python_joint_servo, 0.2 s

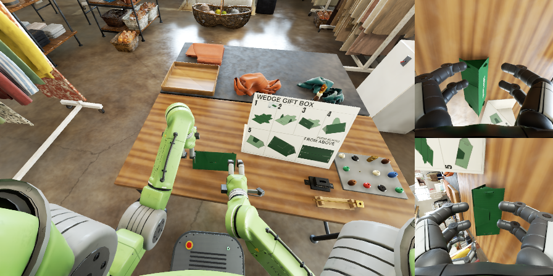R joints -49 -56 39 120 116 79 30, 385 -79 114, 82 1 -57, -57 -1 -82, 47, tips 18 -31 131, 18 32 131, -18 31 130, -18 -32 131. L joints -14 -25 72 73 49 -136 -116, 487 108 122, 23 -2 -97, 97 1 23, 57, tips 18 36 137, 18 -37 137, -18 -37 137, -18 37 137. Torso joints 701. Base. Camera 103 5 737, 58 4 -82, 7 -100 0
right.servo_j([-0.862, -0.975, 0.688, 2.098, 2.020, 1.384, 0.515])
right.gripper.move(0.047)
right.move_thumb(0.018, -0.031, 0.131)
right.move_index(0.018, 0.032, 0.131)
right.move_middle(-0.018, 0.031, 0.130)
right.move_ring(-0.018, -0.032, 0.131)
left.servo_j([-0.237, -0.433, 1.250, 1.275, 0.852, -2.369, -2.019])
left.gripper.move(0.057)
left.move_thumb(0.018, 0.036, 0.137)
left.move_index(0.018, -0.037, 0.137)
left.move_middle(-0.018, -0.037, 0.137)
left.move_ring(-0.018, 0.037, 0.137)
torso.move(0.701)
base.move(0.000, 0.000, 0.000)

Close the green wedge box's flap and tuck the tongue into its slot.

right.servo_j([-0.866, -0.984, 0.703, 2.083, 2.011, 1.382, 0.528])
right.move_thumb(0.018, -0.031, 0.130)
right.move_index(0.018, 0.031, 0.130)
right.move_middle(-0.018, 0.032, 0.130)
left.servo_j([-0.236, -0.456, 1.241, 1.335, 0.810, -2.355, -2.043])
left.gripper.move(0.058)
left.move_thumb(0.018, 0.037, 0.137)
left.move_index(0.018, -0.037, 0.138)
left.move_ring(-0.018, 0.036, 0.137)
